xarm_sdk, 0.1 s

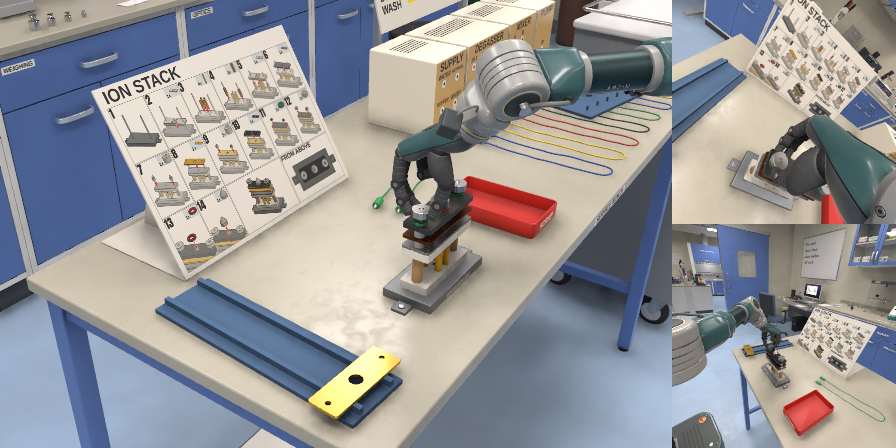R 456 -324 146, -1 0 -100, 97 -24 -1, 18, tips 15 29 124, 23 63 126, 6 62 125, -10 43 56, -22 42 51. Base. Camera 167 528 636, 38 -78 -50, -90 -44 0
arm.set_servo_cartesian([455.8, -324.5, 145.9, -179.3, 0.1, 76.0])
arm.set_gripper_position(164)
arm.move_thumb(15.4, 28.8, 124.2)
arm.move_index(23.5, 62.8, 125.6)
arm.move_middle(6.2, 61.8, 124.8)
arm.move_ring(-10.1, 43.2, 55.9)
arm.move_little(-21.8, 41.6, 51.1)
base.move(0.0, 0.0, 0.0)

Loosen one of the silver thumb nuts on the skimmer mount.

arm.set_servo_cartesian([456.1, -323.8, 146.2, -180.3, -0.4, 95.6])
arm.set_gripper_position(31)
arm.move_thumb(14.4, 42.8, 120.2)
arm.move_index(22.8, 54.4, 122.6)
arm.move_middle(5.9, 56.4, 123.1)
arm.move_ring(-10.2, 43.5, 55.6)
arm.move_little(-21.4, 41.6, 51.1)
base.move(0.1, 0.1, 0.0)
